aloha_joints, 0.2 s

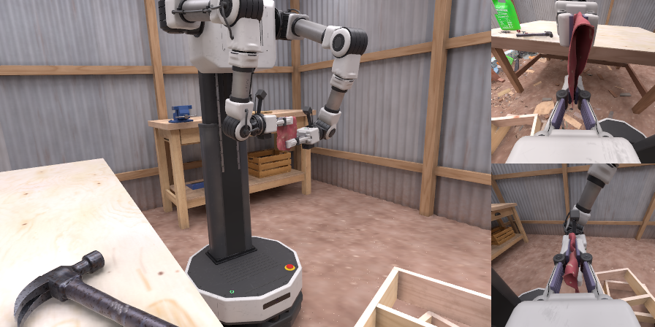R joints 84 -8 100 -92 89 165, 350 17 952, -17 99 0, 99 17 -1, 8. L joints 74 -3 100 106 -88 -26, 352 17 873, 17 -98 -13, -98 -17 0, 2. Torso joints 817. Camera 1146 -615 1035, -84 49 -22, 51 86 -6
[1.295, -0.061, 1.753, 1.846, -1.538, -0.452, 0.02, 1.474, -0.136, 1.738, -1.605, 1.553, 2.885, 0.08, 0.817]

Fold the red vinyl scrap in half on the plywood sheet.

[1.294, -0.061, 1.753, 1.849, -1.531, -0.452, 0.01, 1.478, -0.139, 1.740, -1.601, 1.551, 2.876, 0.27, 0.817]
